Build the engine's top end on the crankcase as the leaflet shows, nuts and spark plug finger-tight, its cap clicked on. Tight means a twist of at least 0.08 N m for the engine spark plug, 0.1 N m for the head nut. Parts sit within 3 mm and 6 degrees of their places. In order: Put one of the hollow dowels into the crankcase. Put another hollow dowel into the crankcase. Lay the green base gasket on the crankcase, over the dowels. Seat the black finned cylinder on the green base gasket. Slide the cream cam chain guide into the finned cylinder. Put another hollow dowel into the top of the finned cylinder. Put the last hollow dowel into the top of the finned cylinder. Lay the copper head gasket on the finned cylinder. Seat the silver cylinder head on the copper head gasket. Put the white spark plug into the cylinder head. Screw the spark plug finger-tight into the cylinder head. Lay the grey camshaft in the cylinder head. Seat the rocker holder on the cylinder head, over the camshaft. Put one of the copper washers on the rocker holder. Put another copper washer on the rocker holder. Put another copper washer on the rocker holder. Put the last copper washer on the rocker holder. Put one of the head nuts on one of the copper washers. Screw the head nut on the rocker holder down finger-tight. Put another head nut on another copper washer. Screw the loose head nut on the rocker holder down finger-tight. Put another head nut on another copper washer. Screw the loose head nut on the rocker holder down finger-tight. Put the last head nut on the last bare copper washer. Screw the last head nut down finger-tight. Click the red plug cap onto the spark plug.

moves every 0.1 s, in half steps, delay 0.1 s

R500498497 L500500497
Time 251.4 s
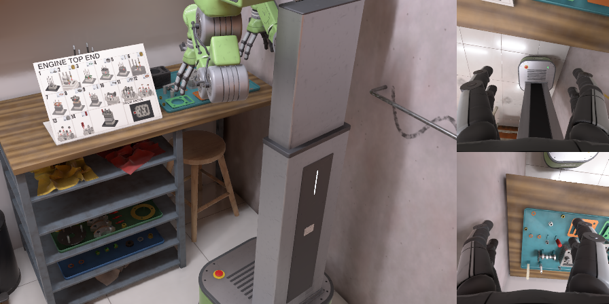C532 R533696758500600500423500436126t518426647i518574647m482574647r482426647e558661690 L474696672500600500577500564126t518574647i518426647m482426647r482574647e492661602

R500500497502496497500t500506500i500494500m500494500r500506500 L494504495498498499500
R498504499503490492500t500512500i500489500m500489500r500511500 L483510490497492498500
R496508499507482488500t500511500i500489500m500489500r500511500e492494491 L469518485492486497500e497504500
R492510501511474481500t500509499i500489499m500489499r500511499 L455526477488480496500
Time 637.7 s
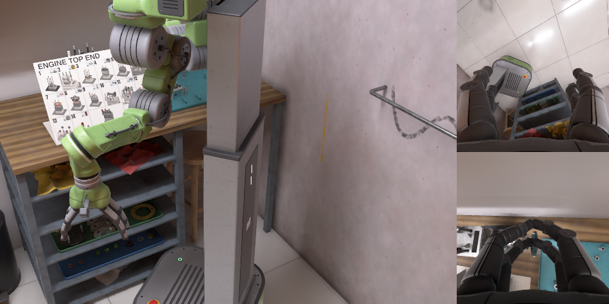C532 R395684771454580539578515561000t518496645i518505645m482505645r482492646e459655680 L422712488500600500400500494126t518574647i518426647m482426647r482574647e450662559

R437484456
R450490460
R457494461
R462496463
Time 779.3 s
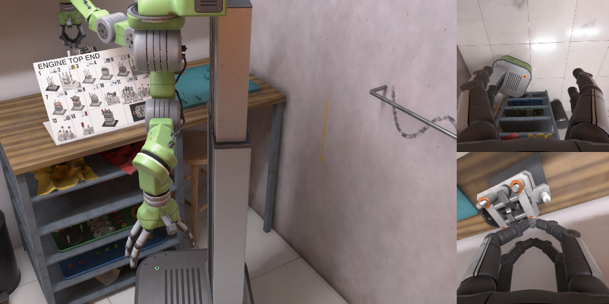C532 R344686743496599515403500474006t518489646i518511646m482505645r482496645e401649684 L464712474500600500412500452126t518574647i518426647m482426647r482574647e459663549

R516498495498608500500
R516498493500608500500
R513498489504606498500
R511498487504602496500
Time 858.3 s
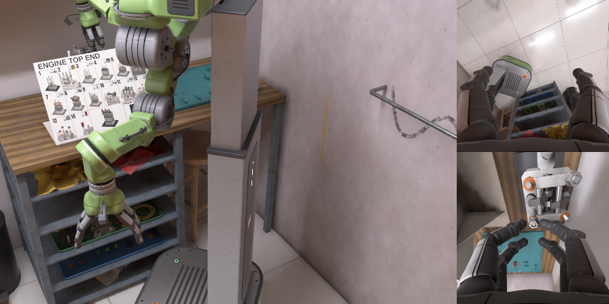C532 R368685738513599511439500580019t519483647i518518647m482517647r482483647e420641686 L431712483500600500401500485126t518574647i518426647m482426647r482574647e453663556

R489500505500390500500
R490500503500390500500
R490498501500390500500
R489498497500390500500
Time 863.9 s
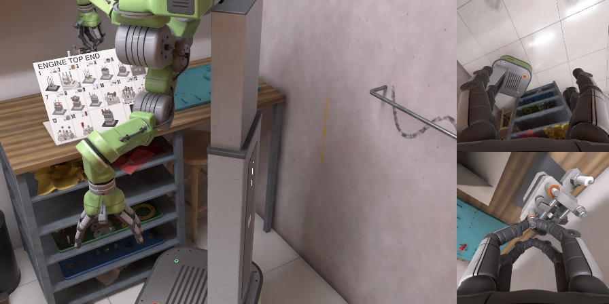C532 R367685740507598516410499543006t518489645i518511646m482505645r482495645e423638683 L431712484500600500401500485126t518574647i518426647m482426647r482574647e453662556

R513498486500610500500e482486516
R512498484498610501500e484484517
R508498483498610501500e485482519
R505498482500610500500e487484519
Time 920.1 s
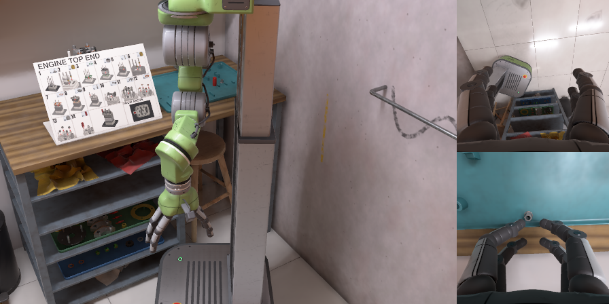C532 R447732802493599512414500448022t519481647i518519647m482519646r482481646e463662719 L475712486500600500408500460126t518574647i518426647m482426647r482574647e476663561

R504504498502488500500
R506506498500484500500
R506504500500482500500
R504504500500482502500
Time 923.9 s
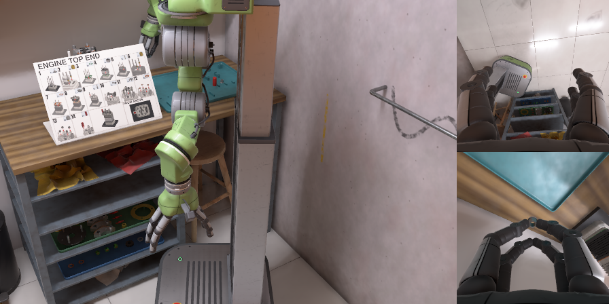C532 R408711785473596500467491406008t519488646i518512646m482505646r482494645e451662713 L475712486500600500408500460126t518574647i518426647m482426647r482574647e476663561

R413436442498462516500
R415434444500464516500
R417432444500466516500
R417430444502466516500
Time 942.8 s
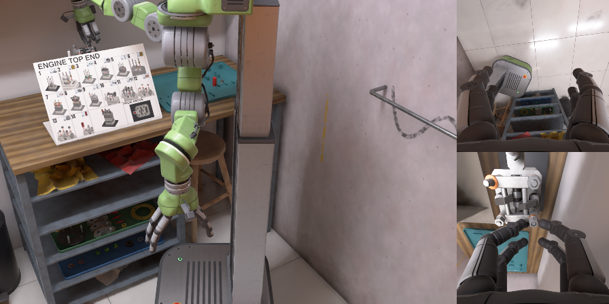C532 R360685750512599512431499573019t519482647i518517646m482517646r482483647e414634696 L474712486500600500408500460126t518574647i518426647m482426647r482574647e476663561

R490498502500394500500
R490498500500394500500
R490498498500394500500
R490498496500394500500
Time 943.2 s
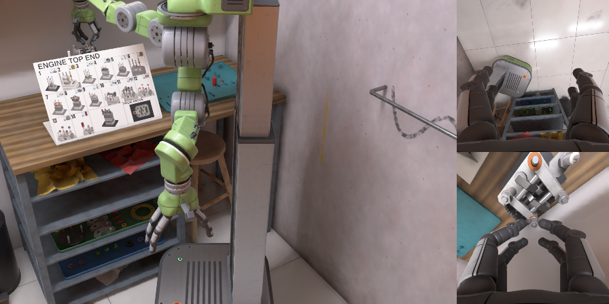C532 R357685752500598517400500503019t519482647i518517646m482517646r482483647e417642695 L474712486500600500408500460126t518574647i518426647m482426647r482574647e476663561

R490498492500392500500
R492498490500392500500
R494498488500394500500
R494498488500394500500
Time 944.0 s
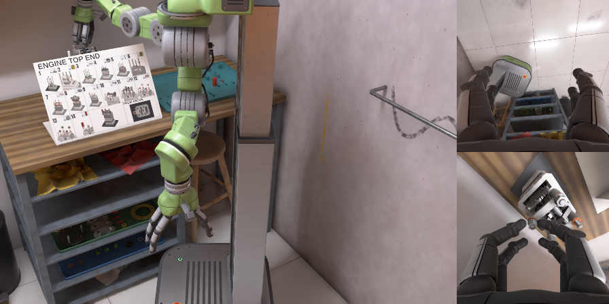C532 R353685747483599500498500400019t519482647i518517646m482517646r482483647e419647699 L474712486500600500408500460126t518574647i518426647m482426647r482574647e476663561

R508498486500392500500
R510498486500392500500
R512498488500394500500
R514496492500394500500
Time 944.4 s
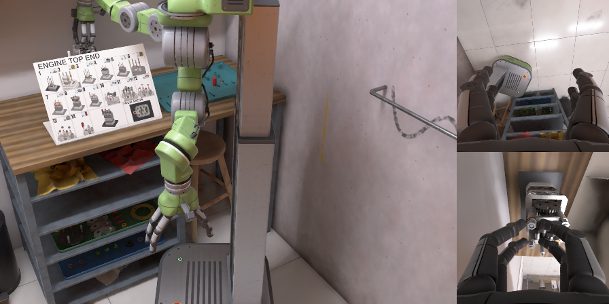C532 R354685744488599488569500428019t519482647i518517646m482517646r482483647e417644702 L474712486500600500408500460126t518574647i518426647m482426647r482574647e476663561

R514496494500406500500
R510498496500446500500
hold
Rt499500500
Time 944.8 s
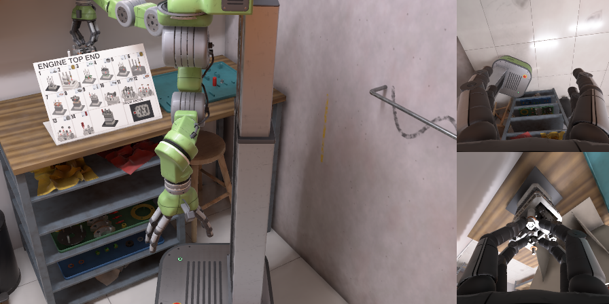C532 R357685743497598483598500482019t519482647i518517646m482517646r482483647e415640704 L474712486500600500408500460126t518574647i518426647m482426647r482574647e476663561

hold
Rt500504500i500497500m500497500r500504500
Rt500505500i500496500m500496500r500505500
Rt500501500m500496500r500505500
Ri500496500m500495500r500506500
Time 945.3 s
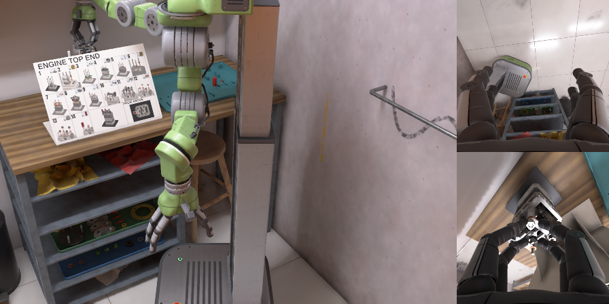C532 R357685743497598483598500482016t518483647i518516646m482515646r482485647e415640704 L474712486500600500408500460126t518574647i518426647m482426647r482574647e476663561

Rt500499499i500496500m500495500r500506500
Ri500496500m500495500r500506499
Ri500496500m500495500r500506499
R502496498i500498500m500495500r500504500
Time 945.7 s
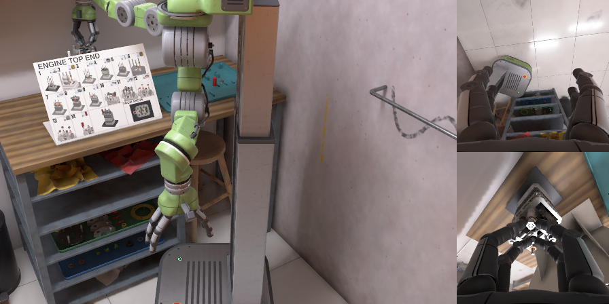C532 R357685743497598483598500482014t518482647i518512646m482510647r482492647e415640704 L474712486500600500408500460126t518574647i518426647m482426647r482574647e476663561

Ri500501500m500495500
Rt500509497i500488495m500489495r500511495
Rt500517493i500476488m500478487r500522487
Rt500514494i500479490m500482489r500519489
R500496496500512502500t500514494m500482489r500519489
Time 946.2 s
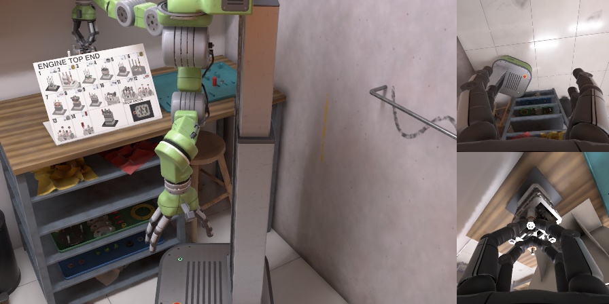C532 R357685743497598483598500482010t518484646i518510646m482506646r482495646e415640704 L474712486500600500408500460126t518574647i518426647m482426647r482574647e476663561

R496496498500550502500t500514494i500480490m500481489r500520489
R492496500500588500500t500515494i500478489m500479489r500521488
R490498502500606500500t500517492i500474485m500475485r500525484
R490496504500608502500t500520491i500471482m500471482r500529481
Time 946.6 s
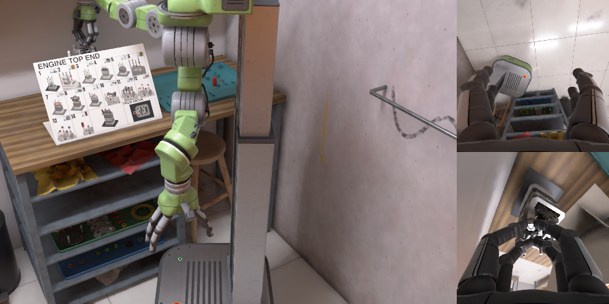C532 R356685744492599485587500451006t519486645i518508646m482506646r482496646e417641703 L474711486500600500408500460126t518574647i518426647m482426647r482574647e476663561

R490496506500608502500t500521489i500467479m500468478r500532478
R492496508500608500500t500523487i500464475m500464475r500535474
R494498510500608500500t499524486i500461472m500463472r500537472
R496496512502608502500e506512484
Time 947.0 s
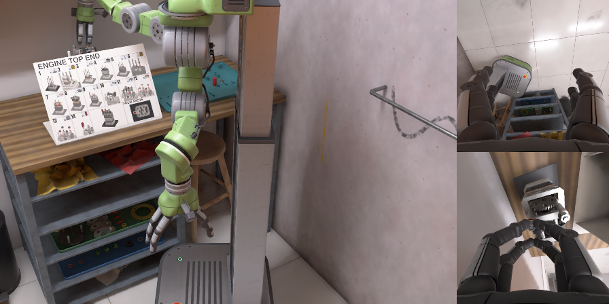C532 R354685746484599495527500404004t519488645i518508646m482506645r482496645e419645700 L475712485500600500408500460126t518574647i518426647m482426647r482574647e476663561

R500496514502608502500t499523487m500463473e502512484
R502496514502608502500e496506486
R506498516502608500500
R508498516502608500500
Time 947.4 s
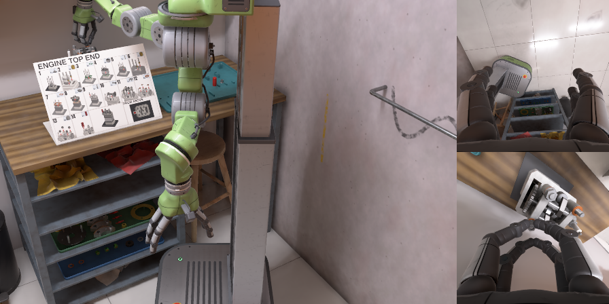C532 R354685748485598508451500413003t519489645i518508646m482505645r482496645e420647696 L475712485500600500408500460126t518574647i518426647m482426647r482574647e476663561

R512498514502608500500
R516498512500608500500
R518498512500608500500
R520496508502608498500i501461471
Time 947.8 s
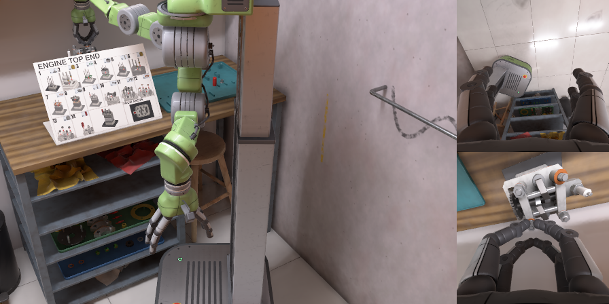C532 R355685750495599516404499473003t519489644i518508646m482505645r482496645e418643695 L474712485500600500408500460126t518574647i518426647m482426647r482574647e476663561

R522496506502608498500
R524498502500608498500i501460470e482462508
R524498498500608498500e480470514
R524498496500610498500t499521488i501461471e482476516
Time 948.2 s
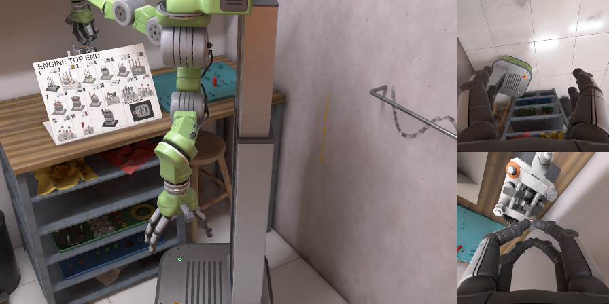C532 R358686750507599515413499549003t519490644i518509646m482505645r482496645e415635695 L474712485500600500408500460126t518574647i518426647m482426647r482574647e476663561

R524498492500610498500e484478518
R522498490498608498500i501461471e488478518
R520498488498608498500i501460471e492478520
R518498486498594498500i501460471e494486516
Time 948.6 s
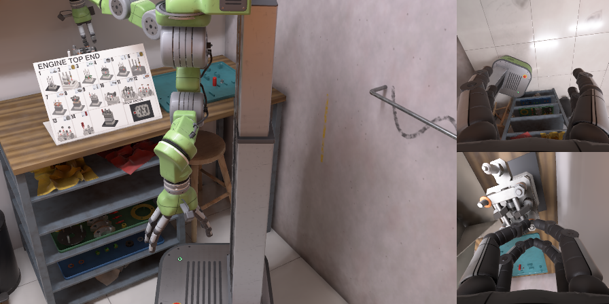C532 R359686749515599505474499596003t520490644i518509646m482505645r482496645e412630699 L474712486500600500408500460126t518574647i518426647m482426647r482574647e476663561

R516498490500554498500i501460470e498494510
R516498492500518498500t499523486i500461472e500498504
Re500500502
R516498494498500498500
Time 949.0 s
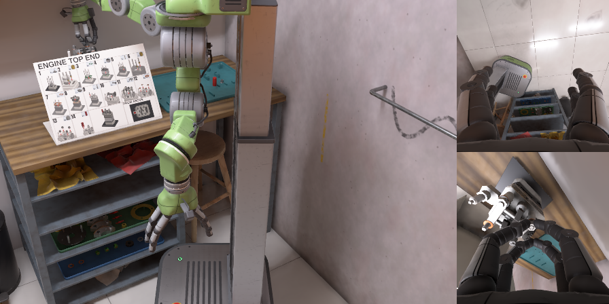C532 R360686747516599498517499598003t520490644i518509646m482505645r482496645e412628700 L474711486500600500408500460126t518574647i518426647m482426647r482574647e476663561

hold
hold
R508494494500500500500
hold
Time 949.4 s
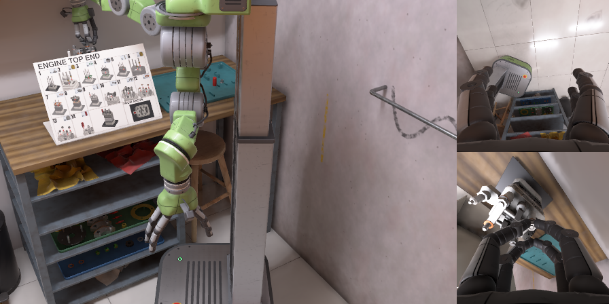C532 R360686747516599498518500598003t520490644i518509646m482505645r482496645e412628700 L474711486500600500408500460126t518574647i518426647m482426647r482574647e476663561

R508494494
hold
Rt499517491i500469481m500471481r500529481
Rt499506497i500488495m500489495r500511495
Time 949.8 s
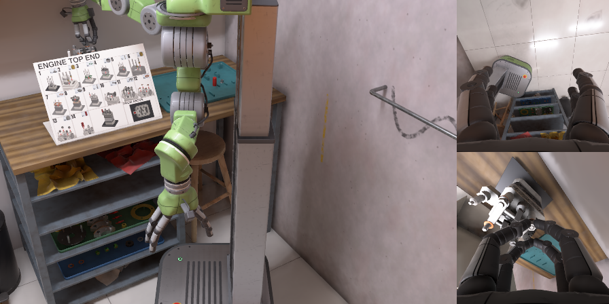C532 R360686747516599498518499598003t520490644i518509646m482505645r482496645e411628700 L474711486500600500408500460126t518574647i518426647m482426647r482574647e476663561

Rt500499500i500501500m500501500r500499500
Rt500499500i500501500
Rt500498500i500501500m500501500r500499500
Rt500498500i500500499m500501499r500499499
Rt500496500i500501499m500503500r500497500
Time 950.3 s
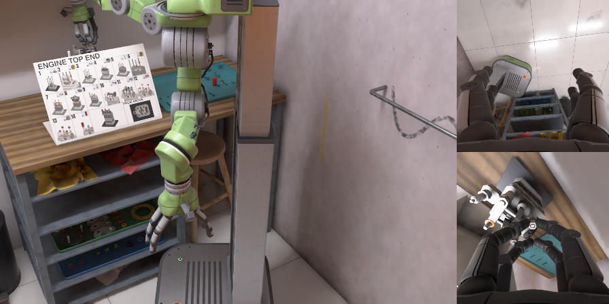C532 R360685747516599498518499598009t521488644i518513647m482508646r482494646e411628700 L475712486500600500408500460126t518574647i518426647m482426647r482574647e476663561

hold
Ri500501499m500502500r500498500
Rt500501500
R504498498500492500500t500503500
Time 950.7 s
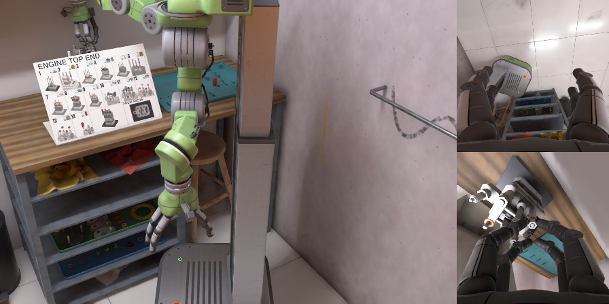C532 R360685747516599498518500598015t521484644i518514646m482510646r482491646e411628701 L474712486500600500408500460126t518574647i518426647m482426647r482574647e476663561

R506498502500456498500t500504500
R508500508500416498500i500499500
R506500510500396498500t500503499
R502500510500394500500e506560488 Le500498500
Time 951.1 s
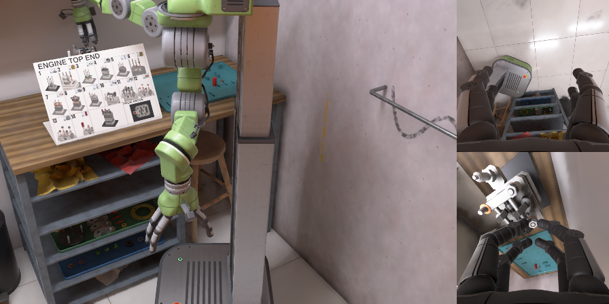C532 R361685748517599504477500597012t521487645i518515646m482511646r482491646e411631699 L474712486500600500408500460126t518574647i518426647m482426647r482574647e476663561

R496498510500394500500
R494498508500394500500t500502499
R492498504502392500500
R490498502502392500500
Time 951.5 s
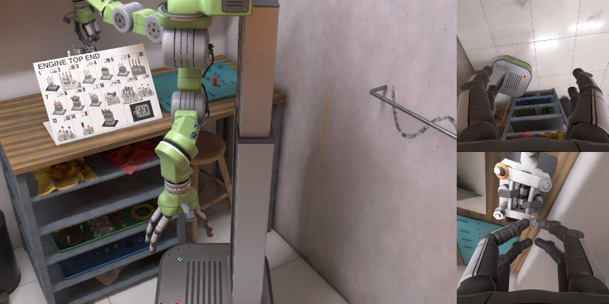C532 R359685751509599515415500553012t521488644i518516647m482511646r482491646e413643697 L474712486500600500408500460126t518574647i518426647m482426647r482574647e476663561

R490498500500394498500t499502500i500497499
R490498500500394498500i500497499
R488498496500392500500i500496499
R490498494500392500500
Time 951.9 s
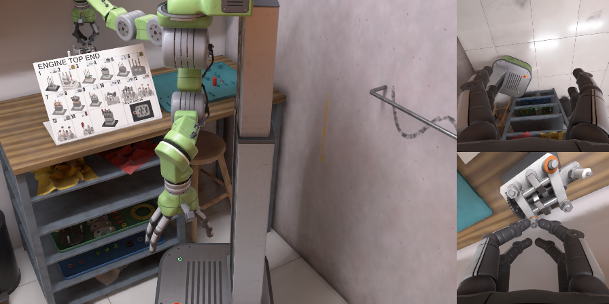C532 R356686751496598517403500477011t520489644i518516647m482511646r482491646e416650696 L474712486500600500408500460126t518574647i518426647m482426647r482574647e476663561

R492498492500394500500
R492498490500394500500t500501499i500496499
R494498488500392500500
R496498486500392500500
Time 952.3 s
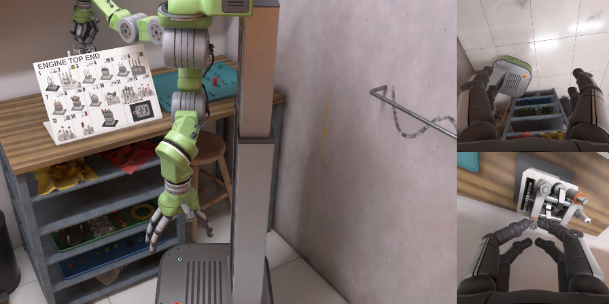C532 R354685750486599509447500415010t520488644i518515647m482511646r482491646e418653698 L475712486500600500408500460126t518574647i518426647m482426647r482574647e476663561

R500498486500394502500
R502496484500394502500e496496516 Le500498500
R504496484500392500500
R506498484500392500500t500502499i500498499
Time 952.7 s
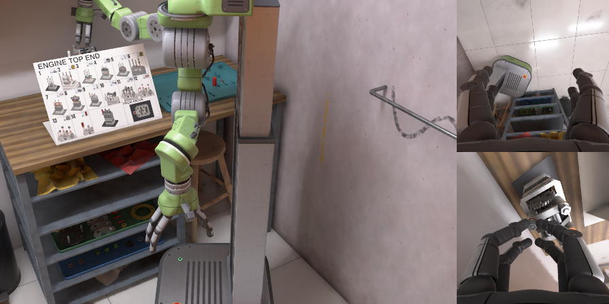C532 R354685747483598496523500403009t520488644i518513646m482511646r482491646e418652701 L475712486500600500408500460126t518574647i518426647m482426647r482574647e476663561

R508498484500394500500i500499499
R510498486500394500500
R512496488500392500500i500501500
R514498488500400500500t500503499i500502500
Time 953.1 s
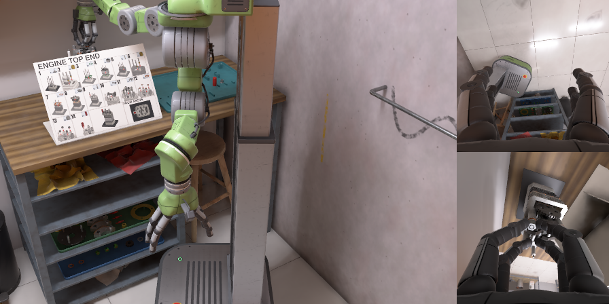C532 R355686744491598485585500447009t521488644i518512645m482511646r482491646e416647704 L474712486500600500408500460126t518574647i518426647m482426647r482574647e476663561

R510498490500438500500i500502501
R506498494500476500500t500504499
hold
Rt499505498
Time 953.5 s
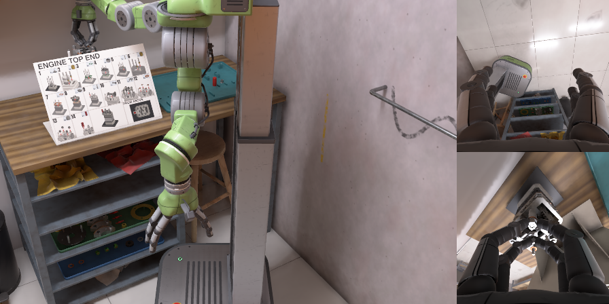C532 R356685744497598483599500484011t521488644i518514646m482511646r482491646e414644705 L474712486500600500408500460126t518574647i518426647m482426647r482574647e476663561

Rt497497502i500498500m500499501r500501501
Rt497496502i500495500m500497501r500503501
Rt498496502
Ri500501500m500495500r500504500
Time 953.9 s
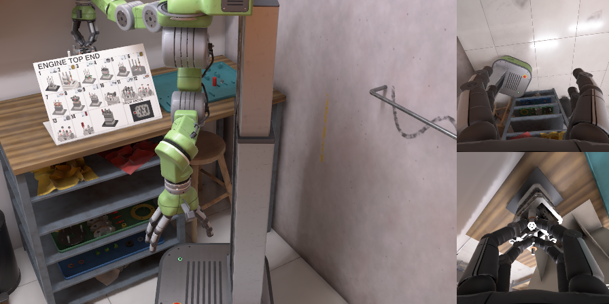C532 R356685744497598483599500484013t519484646i518513647m482509647r482492647e414644705 L474712486500600500408500460126t518574647i518426647m482426647r482574647e476663561

Ri500499500m500497500r500501500
Rt500511496i500484493m500486493r500515493
R502498498502508500500t500519492i500473486m500476485r500525485
R498498498502544500500t500522489i500469481m500471481r500530480
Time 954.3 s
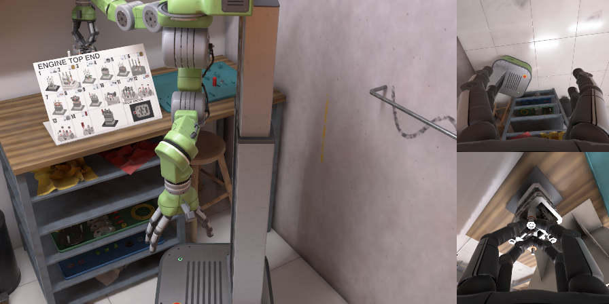C532 R356686743497598483598500483010t519485646i518511646m482506646r482495646e414644704 L474712486500600500408500460126t518574647i518426647m482426647r482574647e476663561

R492496500500584500500t500518491i500473485m500476485r500525484
R492496504500604500500t500514494i500478490m500481490r500521489
R492496506500606502500t500516493i500475487m500477487r500524486
R494496508500606502500t500519491i500471484m500473483r500528482e510530490 Le500498500
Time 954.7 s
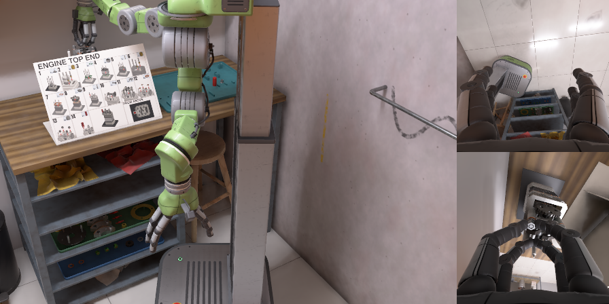C532 R354686744488599488571500430008t518486645i518510646m482506645r482495646e416647703 L475712486500600500408500460126t518574647i518426647m482426647r482574647e476663561

R496496510500606500500t500522489i500467480m500469480r500532479
R498498512500608500500t500525486i500464476m500466476r500535475
R502498512500608500500t500527485i500461473m500463473r500537472
R504496512500606500500
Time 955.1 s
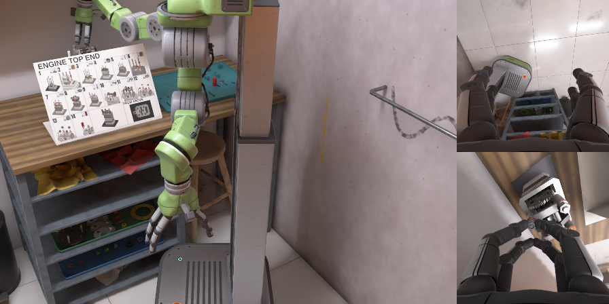C532 R353686747482598500501500400007t518487645i518509646m482505645r482496646e418653700 L474712486500600500408500460126t518574647i518426647m482426647r482574647e476662561

R508496514500606500500
R510498512500606500500
R514498512500606500500
R516498510500606500500e492492492
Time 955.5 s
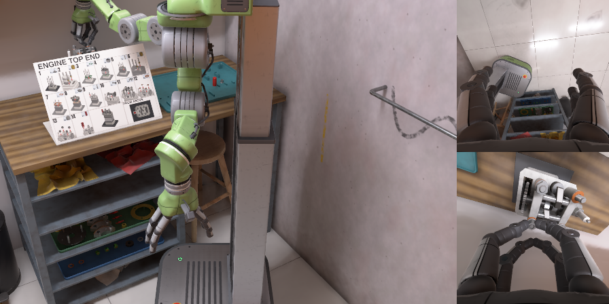C532 R354686750487598512430499428006t518488645i518510646m482505645r482496646e418653698 L474712485500600500408500460126t518574647i518426647m482426647r482574647e476662561

R518496508500608498500e488488494
R520498504500608498500
R520498502500606498500
R522498498500606498500
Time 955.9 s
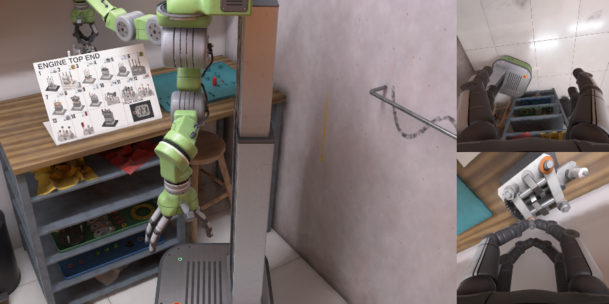C532 R356686751499599517400499499006t518488645i518510646m482505645r482496646e415651696 L474712486500600500408500460126t518574647i518426647m482426647r482574647e476662561

R522498496500606498500
R520498494500606500500
R520498490500606500500e486460508
R518498488500606498500
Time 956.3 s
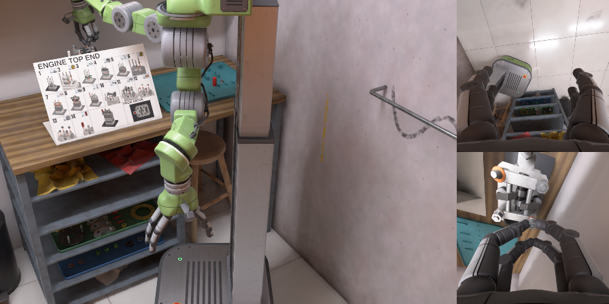C532 R359686750511599513429499570005t518488645i518509646m482505645r482496646e413642697 L474712486500600500408500460126t518574647i518426647m482426647r482574647e476662561

R514498486498606498500t500524486i500461472
R512498486498606498500
R510498486498600500500e494452514
R508498488498564500500 Le500506498
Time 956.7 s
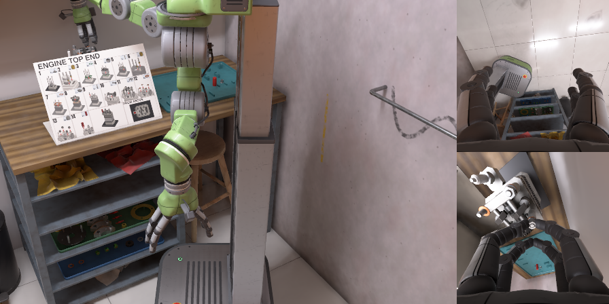C532 R361686748517599501498499600005t519488645i518509646m482505645r482496646e412632699 L474712486500600500408500460126t518574647i518426647m482426647r482574647e476662561

R508498494
hold
hold
R504496496500500500500
hold
